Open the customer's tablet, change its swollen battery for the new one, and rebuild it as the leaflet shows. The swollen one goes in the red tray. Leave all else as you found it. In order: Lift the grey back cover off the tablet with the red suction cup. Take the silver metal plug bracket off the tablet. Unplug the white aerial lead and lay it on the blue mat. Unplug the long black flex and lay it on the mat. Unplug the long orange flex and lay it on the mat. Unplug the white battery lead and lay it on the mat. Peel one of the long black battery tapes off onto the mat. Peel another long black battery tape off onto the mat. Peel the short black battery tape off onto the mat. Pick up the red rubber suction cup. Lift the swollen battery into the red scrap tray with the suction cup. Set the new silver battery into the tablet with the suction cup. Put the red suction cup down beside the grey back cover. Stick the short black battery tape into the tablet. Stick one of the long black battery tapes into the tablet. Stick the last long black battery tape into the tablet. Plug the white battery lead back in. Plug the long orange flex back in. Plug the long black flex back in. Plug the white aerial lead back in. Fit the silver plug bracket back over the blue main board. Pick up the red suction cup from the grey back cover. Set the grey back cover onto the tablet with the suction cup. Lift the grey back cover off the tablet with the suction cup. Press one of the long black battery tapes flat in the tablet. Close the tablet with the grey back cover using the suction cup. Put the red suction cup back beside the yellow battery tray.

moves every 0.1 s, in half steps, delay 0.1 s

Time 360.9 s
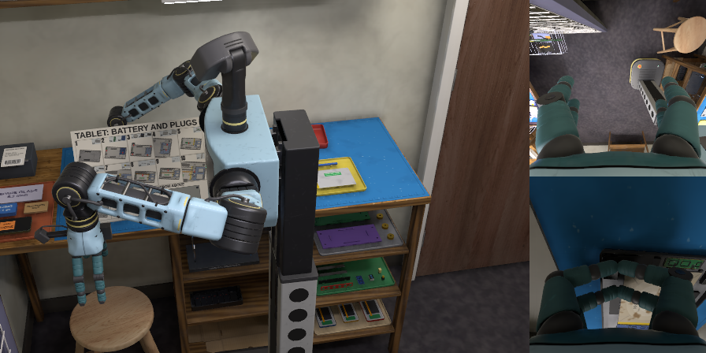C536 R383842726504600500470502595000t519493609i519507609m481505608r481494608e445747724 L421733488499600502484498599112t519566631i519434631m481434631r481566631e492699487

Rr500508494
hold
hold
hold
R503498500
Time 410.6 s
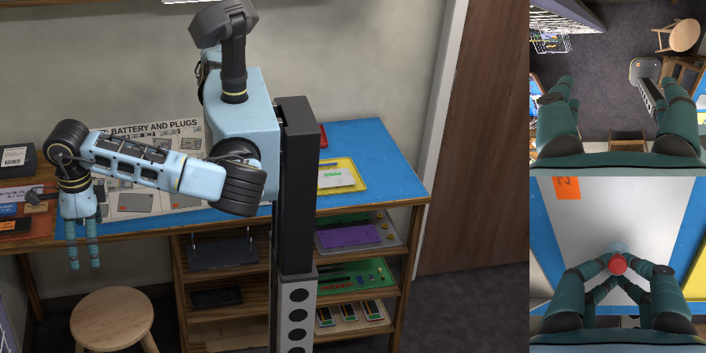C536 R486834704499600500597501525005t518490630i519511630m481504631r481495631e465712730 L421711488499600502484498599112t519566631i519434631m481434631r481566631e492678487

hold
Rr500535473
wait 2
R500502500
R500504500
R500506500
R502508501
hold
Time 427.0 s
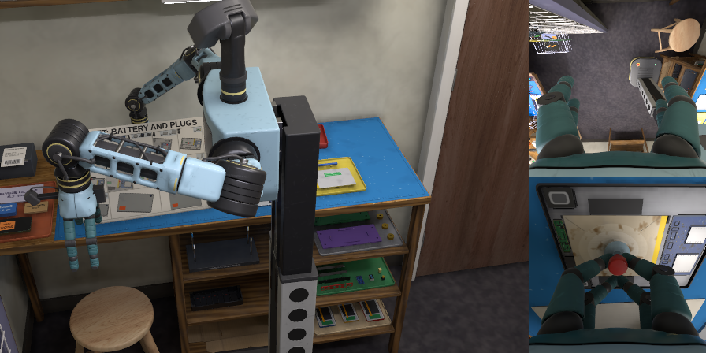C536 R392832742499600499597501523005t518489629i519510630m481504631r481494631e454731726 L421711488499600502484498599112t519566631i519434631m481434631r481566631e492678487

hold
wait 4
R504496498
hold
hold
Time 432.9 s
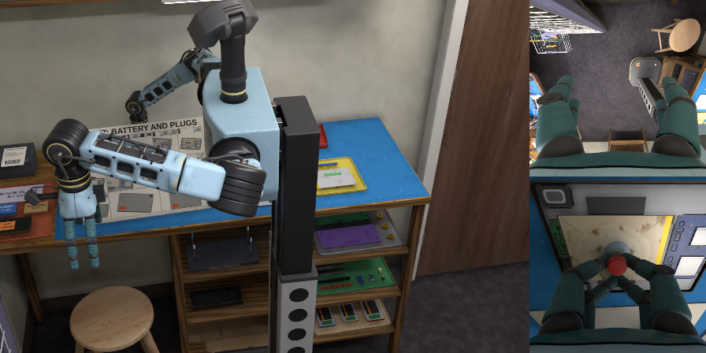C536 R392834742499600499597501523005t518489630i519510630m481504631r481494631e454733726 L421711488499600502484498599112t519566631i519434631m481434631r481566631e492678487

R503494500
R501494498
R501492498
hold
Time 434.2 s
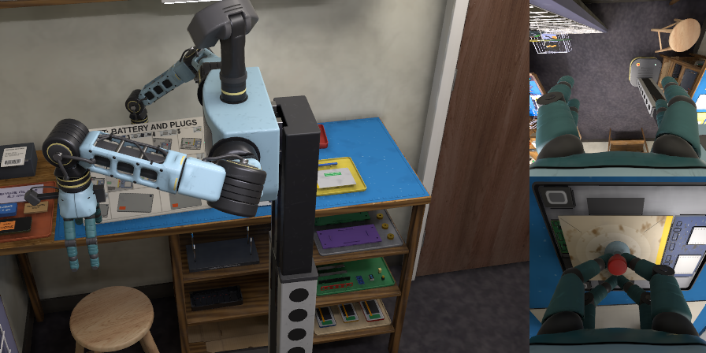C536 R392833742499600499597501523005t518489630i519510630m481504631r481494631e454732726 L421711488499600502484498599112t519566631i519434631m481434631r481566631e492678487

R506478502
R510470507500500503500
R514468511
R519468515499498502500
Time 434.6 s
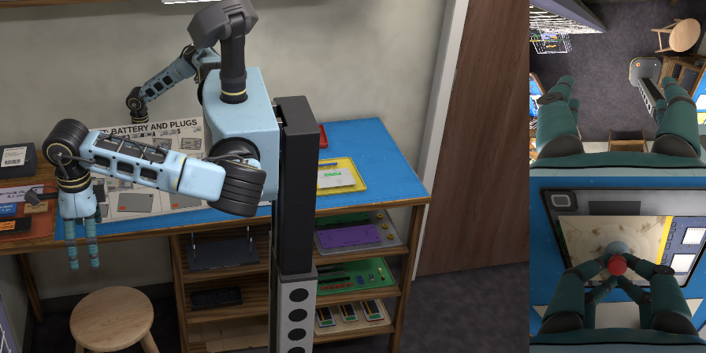C536 R393829743498600500597502523005t518489630i519510630m481504631r481494631e455727727 L421711488500600502484498599112t519566631i519434631m481434631r481566631e492678487

R523470520
R526474522500498500500
R527478523500498500500
R523480520
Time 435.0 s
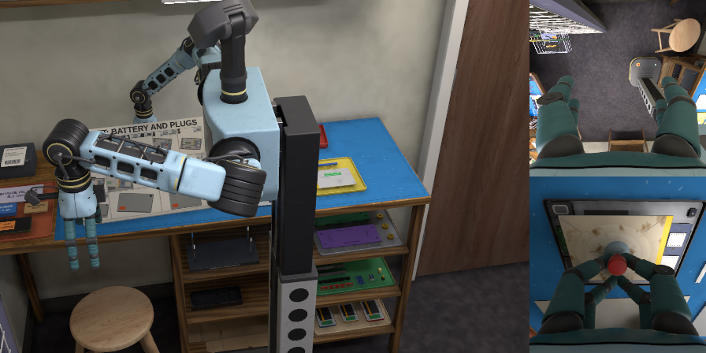C536 R397825746498600499597502524005t518489630i519510630m481504631r481494631e455720728 L421711488500600502484498599112t519566631i519434631m481434631r481566631e492678487

R521484516500498500500
R514488511
hold
hold
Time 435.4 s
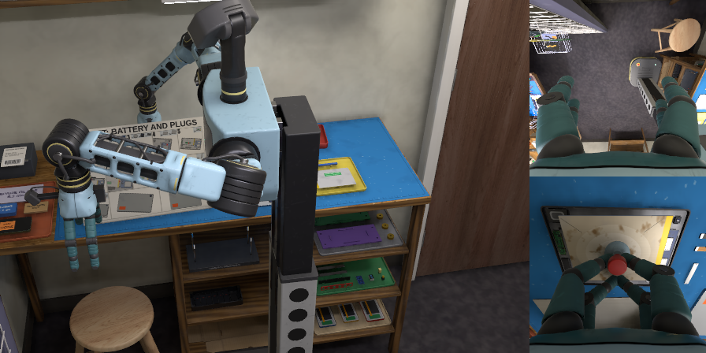C536 R399823748498600499597502525005t518489630i519510630m481504631r481494631e455716728 L421711488499600502484498599112t519566631i519434631m481434631r481566631e492678487

hold
hold
hold
B498504499
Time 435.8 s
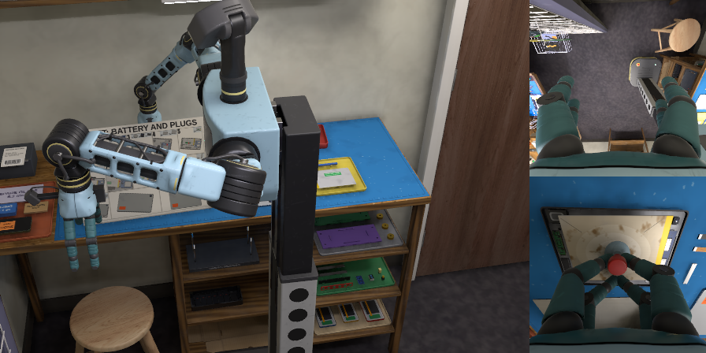C536 R399823749498600499597502525005t518489630i519510630m481504631r481494631e455716728 L421711488500600502484498599112t519566631i519434631m481434631r481566631e492678487

B492514495
B485525491
B481530489
B484525491
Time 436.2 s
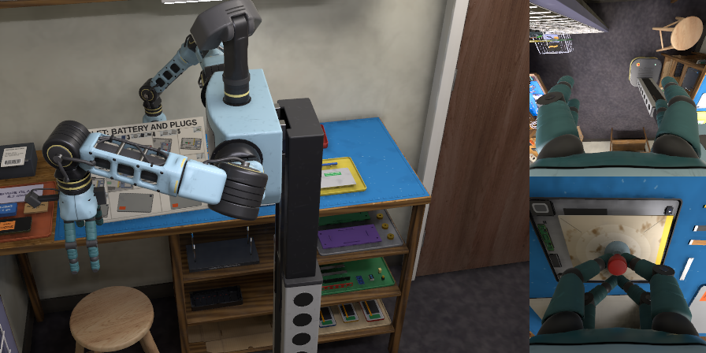C536 R408824743498600499597502523005t518489630i519510630m481504631r481494631e464715722 L424710483500600502487498599112t519566631i519434631m481434631r481566631e496678479

B492513495
B498503493
B499498485
B497498473
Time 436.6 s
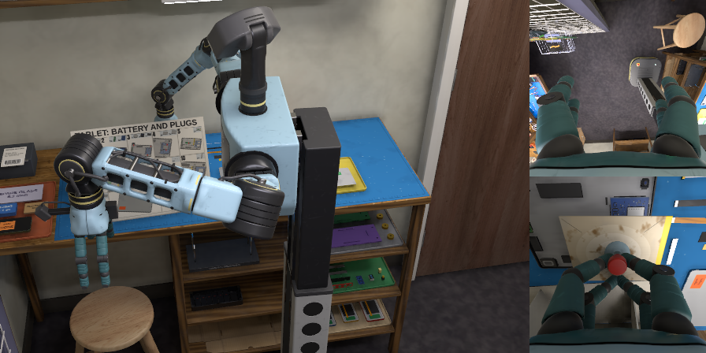C536 R416824744498600499598502519005t518489630i519510630m481504631r481494631e470717720 L423711483500600502490498600112t519566631i519434631m481434631r481566631e495677477

B495498462
B493499452
B491499443
B490498435
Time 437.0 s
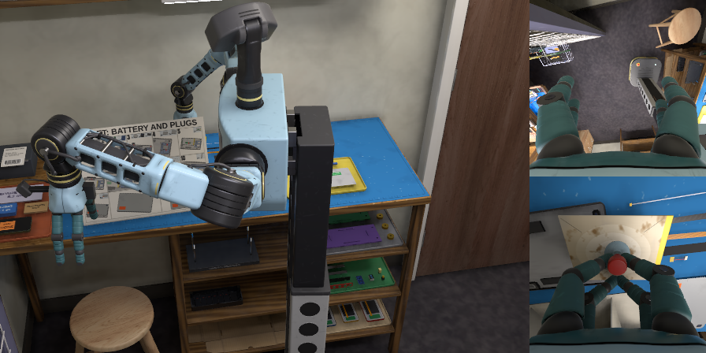C536 R439823754498600500600502507005t518489630i519510630m481504631r481494631e489716725 L413710494500600502503498600112t519566631i519434631m481434631r481566631e483678480

B490498428
B489498423
B489498420
B488497419
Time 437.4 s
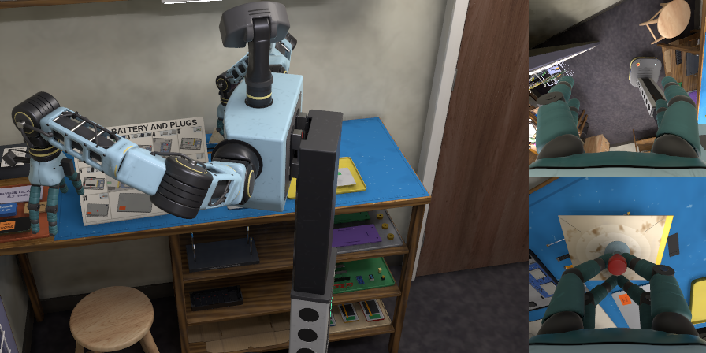C536 R479824767498600500599502485005t518489630i519510630m481504631r481494631e523716726 L396711519501600502524498597112t519566631i519434631m481434631r481566631e462678490

B488498419
B488498421
B489498424
B490498429
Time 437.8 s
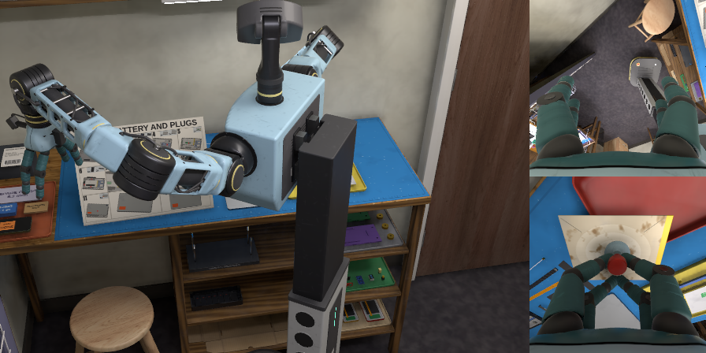C536 R530823769498600500592502460005t518489630i519510630m481504631r481494631e557716720 L387710551501600502548498587112t519566631i519434631m481434631r481566631e444678504

B491498436
B493499445
B494499454
B495499464
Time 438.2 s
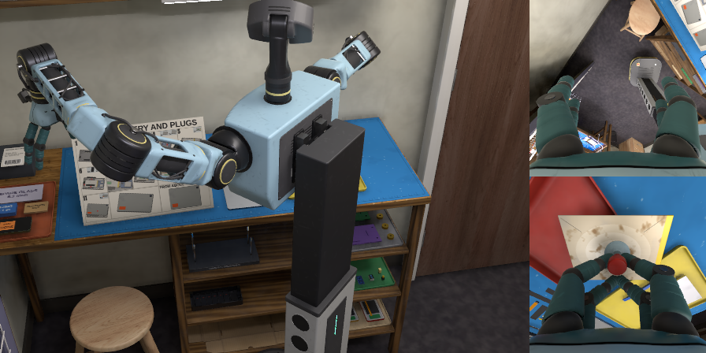C536 R556823765498600501585502447005t518489630i519510630m481504631r481494631e580716711 L384710569501600501560498580112t519566631i519434631m481434631r481566631e432678517

B496499474
B498499486
hold
hold
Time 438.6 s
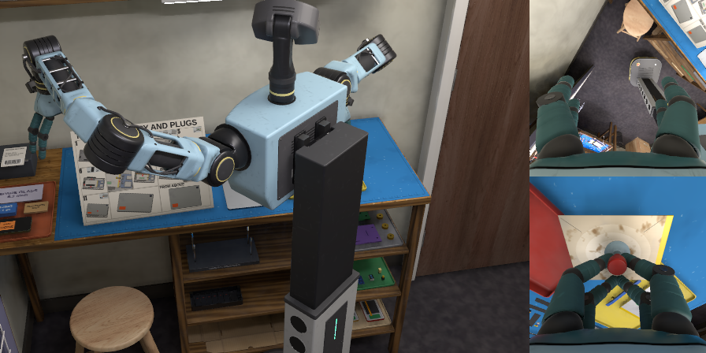C536 R566823763498600501582502443005t518489630i519510630m481504631r481494631e587716708 L384710576501600502564498577112t519566631i519434631m481434631r481566631e430677522

hold
hold
hold
hold
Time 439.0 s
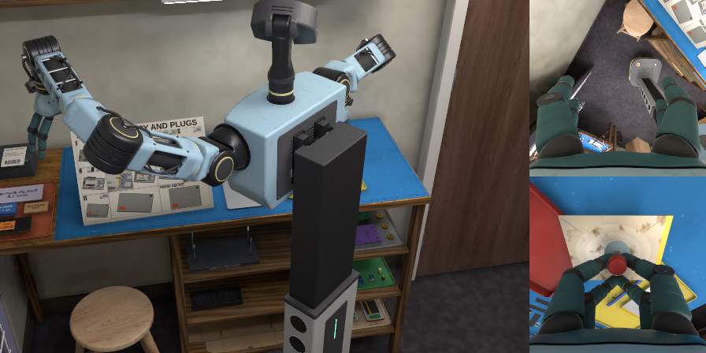C536 R566823763498600501582502443005t518489630i519510630m481504631r481494631e587716708 L384711575501600502564498577112t519566631i519434631m481434631r481566631e430678521

hold
hold
hold
L501502496
R502496498e500498500 L501506496e500506500
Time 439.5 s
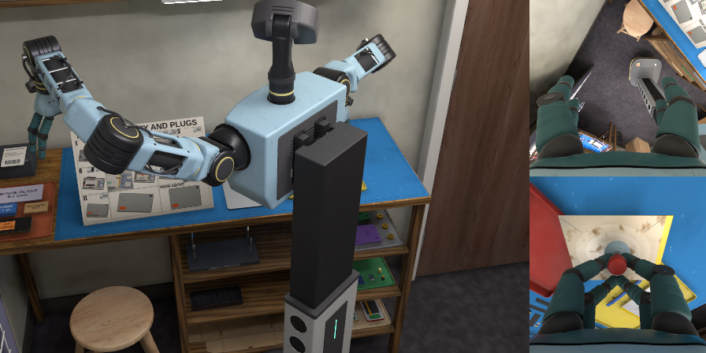C536 R566823763498600501582502443005t518489630i519510630m481504631r481494631e587716708 L384711576501600502564498577112t519566631i519434631m481434631r481566631e430678521

Re498496500 L501514496e500514500
Re496496503 L501524496e500524502
Re496496501 L501534496e500534502
R500496498e496496501 L500540498e500540502
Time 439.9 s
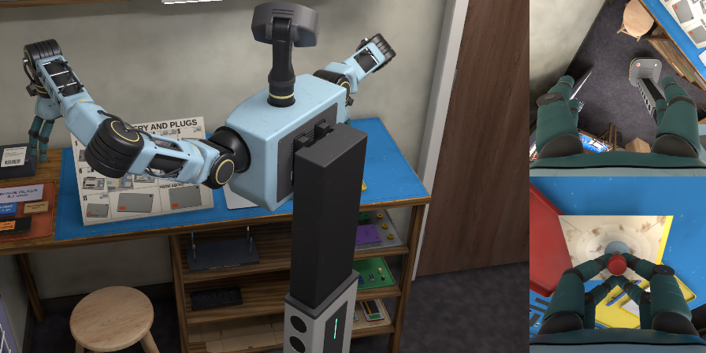C536 R566823763498600501582502443005t518489630i519510630m481504631r481494631e587716708 L384714575501600502564498577112t519566631i519434631m481434631r481566631e430681521

Re496498499 L500546498e498546502
Re495500497 L501548496e498550502
Re495504495 L501552496e500552500
Re495506495 L501550496e500552500
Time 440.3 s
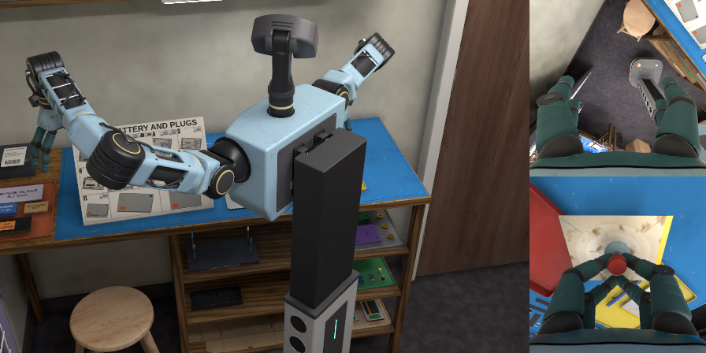C536 R566823763498600501582502443005t518489630i519510630m481504631r481494631e586716708 L384722575501600502564498577112t519566631i519434631m481434631r481566631e430689521

Re496508493 L501548496e500548502
Re496510493 L502544498e500546502
Re498510492 L502538498e500540502
R500498498 L502532498e498532500
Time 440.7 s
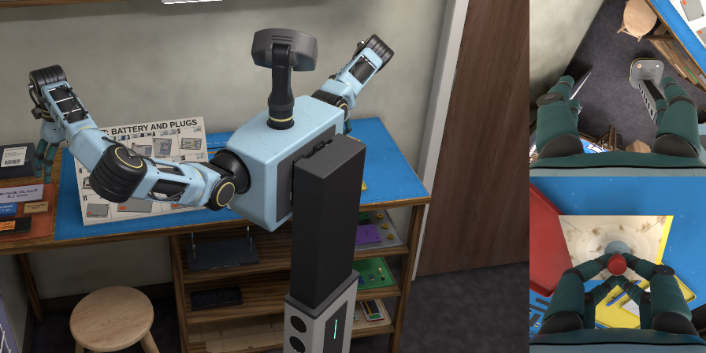C536 R566823763498600501582502443005t518489630i519510630m481504631r481494631e585717707 L384730575501600502564498577112t519566631i519434631m481434631r481566631e430697521

R502500498 L501522496e500522500
L501514496
hold
hold
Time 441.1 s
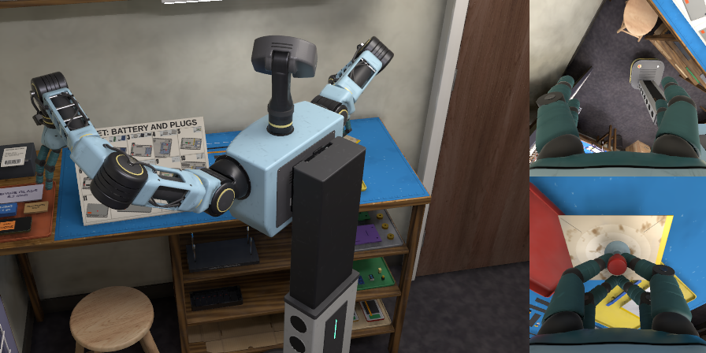C536 R566823763498600501582502443005t518489630i519510630m481504631r481494631e585718706 L384732575501600502564498577112t519566631i519434631m481434631r481566631e430700521

hold
R491498504500494500500
R482498510500488500500
R473498516500482500500
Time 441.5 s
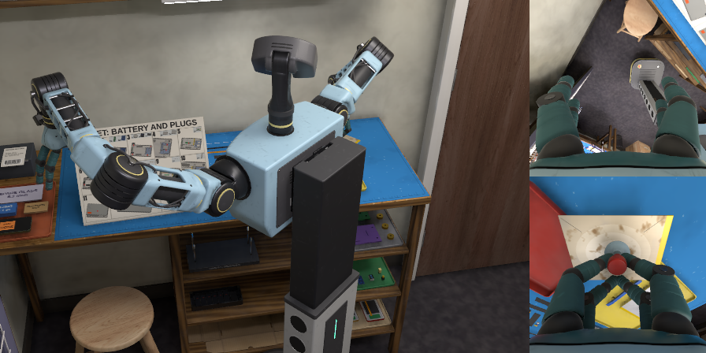C536 R564823764498600500584502445005t518489630i519510630m481504631r481494631e585719706 L384733575501600502564498577112t519566631i519434631m481434631r481566631e430700521

R465500519500476500500
R461500520500472500500
R459500520502472500500
R457500521502472500500
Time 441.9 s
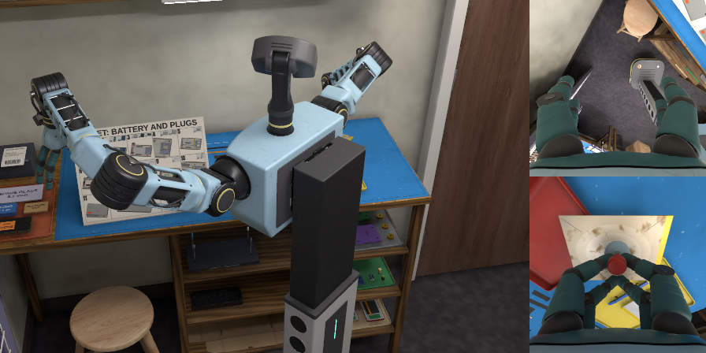C536 R558823767498600500591501458005t518489630i519510630m481504631r481494631e585724708 L384733575501600502564498577112t519566631i519434631m481434631r481566631e430700521

R458500523502472500500
R458500523500470500500
R458500523500470502500
R460502522502472502500
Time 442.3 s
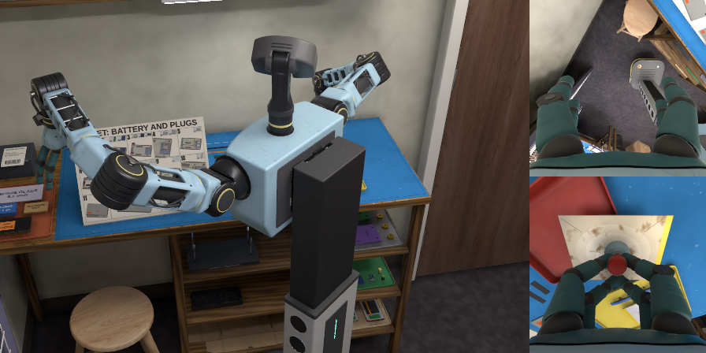C536 R550824771498600499597502476005t518489630i519510630m481504631r481494631e586734709 L384733575501600502564498577112t519566631i519434631m481434631r481566631e430700521

R462502522502472500500
R464504522502472500500
R462506522502472500500
R460508522502472500500
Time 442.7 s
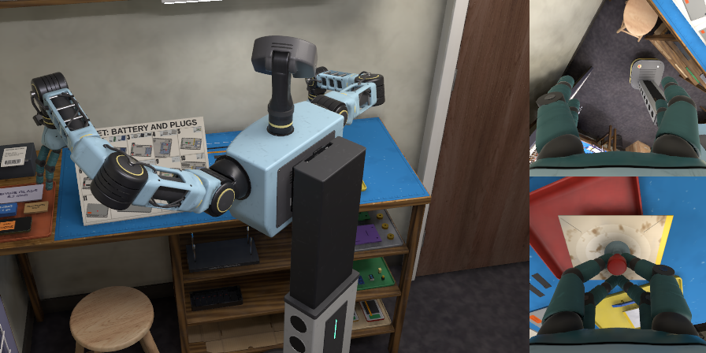C536 R545825774498600499599502490005t518489630i519510630m481504631r481494631e584751708 L384733575501600502564498577112t519566631i519434631m481434631r481566631e430700521

R462510522502472500500
R466510521502472500500
R469510519502474500500
R475510515502478500500
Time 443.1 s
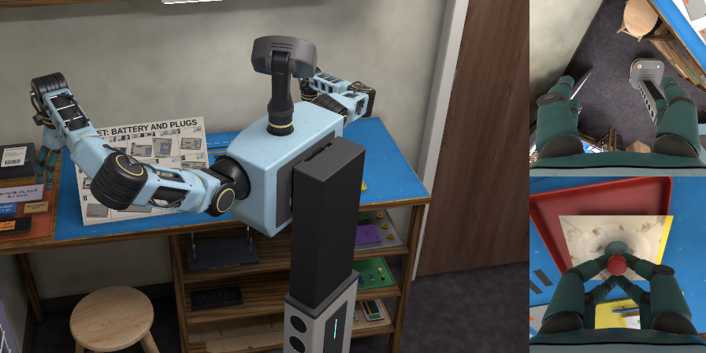C536 R539827777499600499600502506005t518489630i519510630m481504631r481494631e577759710 L384733575501600502564498577112t519566631i519434631m481434631r481566631e430700521

R478508515502484500500
R487504509500490500500
hold
hold
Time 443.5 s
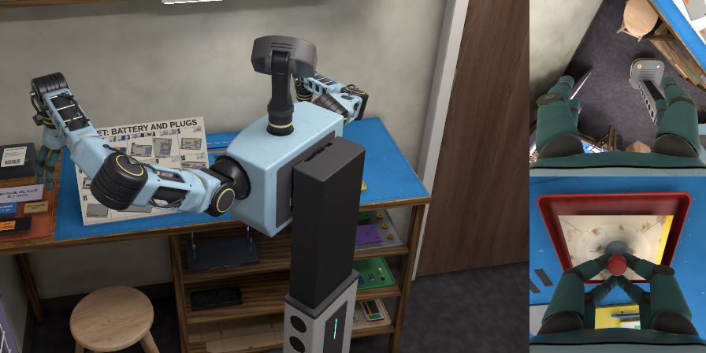C536 R536828779499600499599502513005t518489630i519510630m481504631r481494631e572761711 L384733575501600502564498577112t519566631i519434631m481434631r481566631e430700521

hold
hold
R500498498
R500502498
R500504498
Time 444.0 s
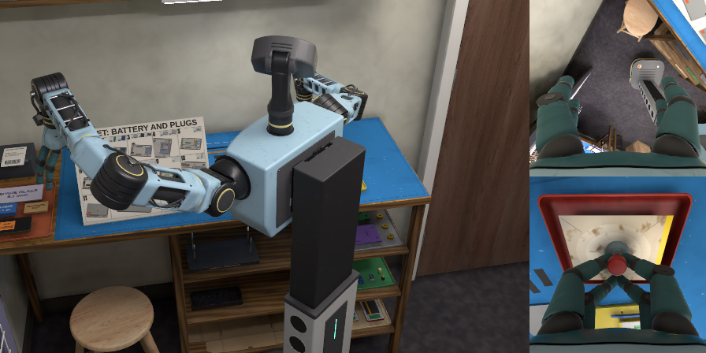C536 R536828779499600499599502513005t518489630i519510630m481504631r481494631e572761711 L384733575501600502564498577112t519566631i519434631m481434631r481566631e430700521

R502506498
R502506498
R502506498
R502506498
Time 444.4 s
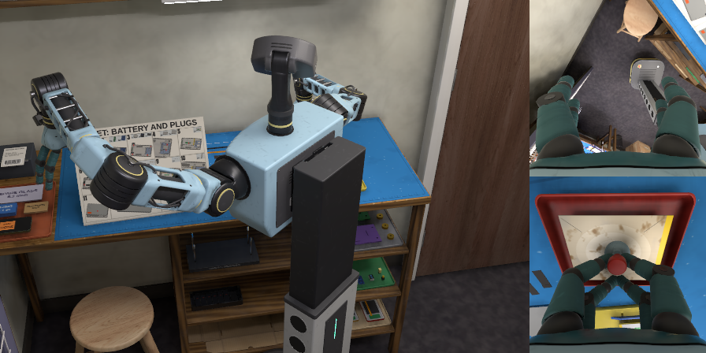C536 R536830779499600499599501513005t518489630i519510630m481504631r481494631e571762711 L384733575501600502564498577112t519566631i519434631m481434631r481566631e430700521

R500506498i499465475
R500506498i499465475
R500506498i499465475
R500506498i499465475
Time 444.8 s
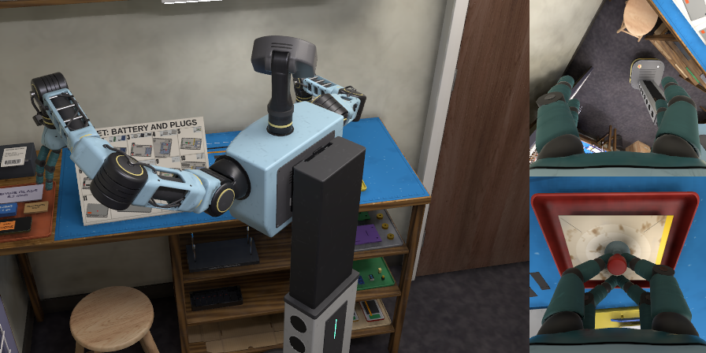C536 R536831779499600499599501513005t518489630i519510630m481504631r481494631e571763711 L384733575501600502564498577112t519566631i519434631m481434631r481566631e430700521

R502508498i499465475
R502508498i499465475
R502508498i499465475
R502506498i499465475
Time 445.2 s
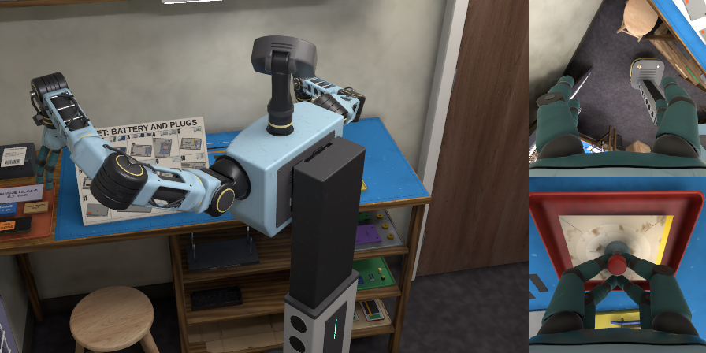C536 R536833779499600499599502513005t518489630i519510630m481504631r481494631e570763711 L384733575501600502564498577112t519566631i519434631m481434631r481566631e430700521

R502506498i499466475
R502506498i499466475
R501506496i499465475
R499506496i499466476
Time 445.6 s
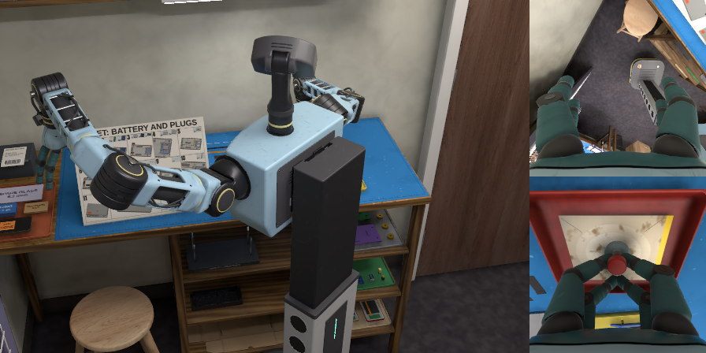C536 R536834779499600499599502513005t518489630i519510630m481504631r481494631e570764711 L384733575501600502564498577112t519566631i519434631m481434631r481566631e430700521

R500506498i499466476
R500506498i499466476
R502498498i499465475
Ri499465475
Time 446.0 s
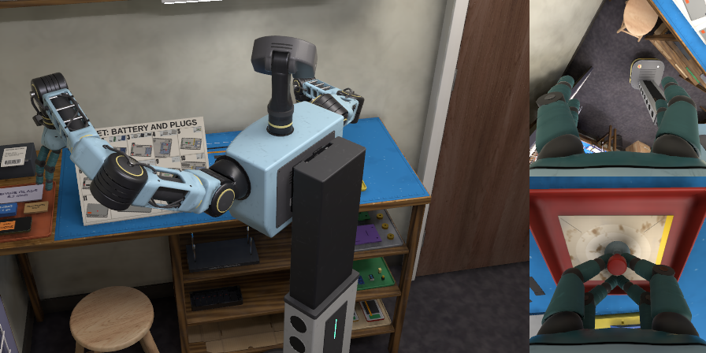C536 R536834779499600499599501513004t518489630i519510630m481504631r481494631e569764711 L384733575501600502564498577112t519566631i519434631m481434631r481566631e430700521

Ri499466476
Ri499466476
Ri499466476
Ri499466476
Ri499466476
Ri499466476
R500500498i499466476
Ri499466476
R500502498i499465476
Ri499465476
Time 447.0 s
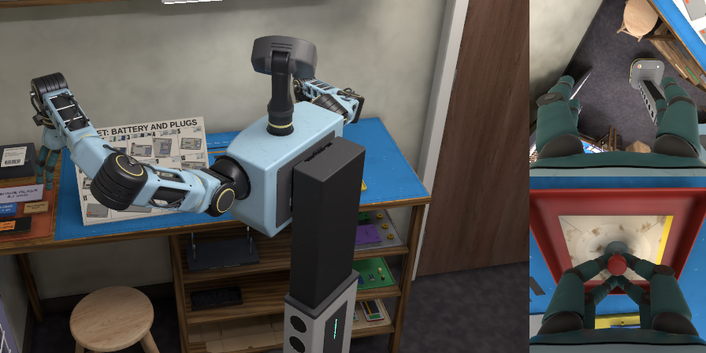C536 R536834779499600499599501513004t518489630i519510630m481504631r481494631e570764711 L384733575501600502564498577112t519566631i519434631m481434631r481566631e430700521

R502502498500500502500i499465476
R502500498501500506500i499466476
R504500499500500510500i499466476
R506500499498500513500i499466476
R506500499498500513500i499466476
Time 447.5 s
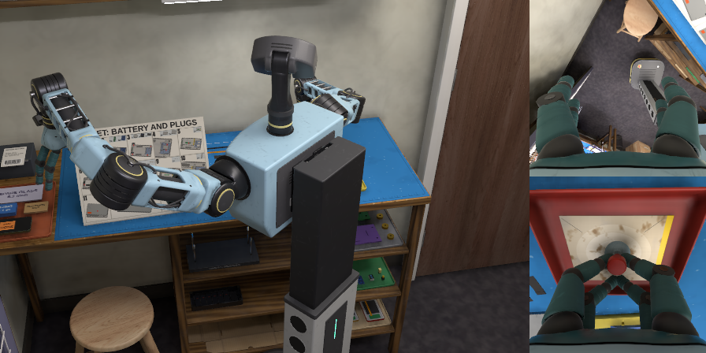C536 R536834779495600500599505513005t518489630i519510630m481504631r481494631e571764710 L384733575501600502564498577112t519566631i519434631m481434631r481566631e430700521

R506500499498500513500i499466476
R506500499498500513500i498466476
R506500499499500515500i498466476
R506500499499500515500i498466476
